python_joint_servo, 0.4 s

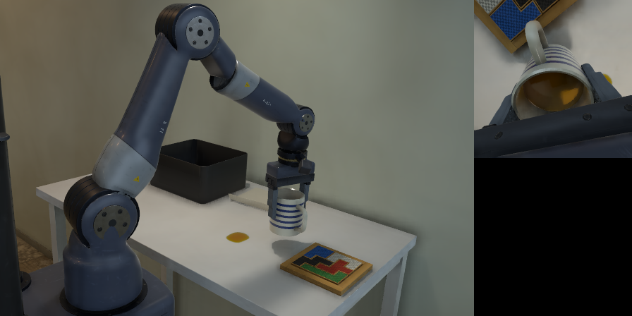R joints 16 33 86 0 62 93, 495 -122 98, 0 0 -100, -95 32 0, 78. Torso joints 531. Base. Camera -377 -680 534, 74 61 -29, 65 -76 5
arm.servo_j([0.276, 0.569, 1.499, 0.002, 1.075, 1.624])
arm.gripper.move(0.078)
torso.move(0.531)
base.move(0.000, 0.000, 0.000)

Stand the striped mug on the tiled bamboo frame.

arm.servo_j([0.367, 0.581, 1.472, 0.000, 1.089, 1.535])
arm.gripper.move(0.068)
base.move(0.000, 0.000, 0.001)
